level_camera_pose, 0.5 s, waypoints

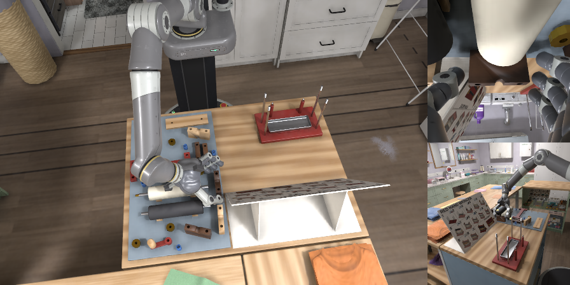R -35 1001 485, 65 74 18, -18 -8 98, 98, tips 0 -62 176, 30 59 178, 0 59 178, -30 60 178. Base. Camera 1055, -3 84 54, 100 4 0
R491750371565574518482492598098t500500500i500500500m500500500r500500500 B500500500

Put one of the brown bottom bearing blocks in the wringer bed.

R491750371565574518482492598081t500507500i500491500m500491500r500491500
